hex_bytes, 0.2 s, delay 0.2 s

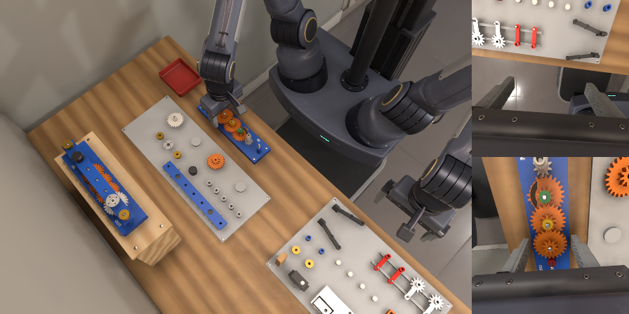R -76 948 552, 0 100 0, -74 0 -67, 62. L 323 821 214, 0 100 0, -70 0 71, 110. Base. Camera 990, -4 91 41, 100 4 0

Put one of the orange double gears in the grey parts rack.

7FD7FF8048077FD80191D800800800800800800000800800800
